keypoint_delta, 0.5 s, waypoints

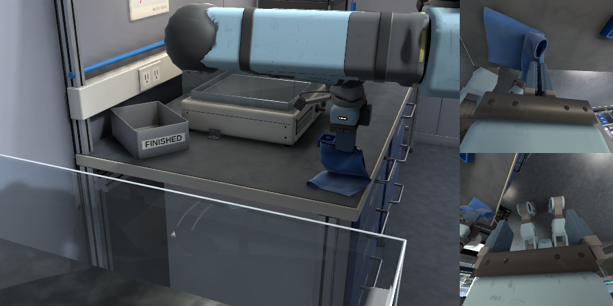R 481 250 1171, 0 100 0, 93 0 36, 94. L 250 418 1030, 6 99 15, 39 -16 91, 4. Camera 499, 0 39 92, 100 0 0

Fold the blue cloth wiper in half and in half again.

R500500500 L521512552495504487492501478
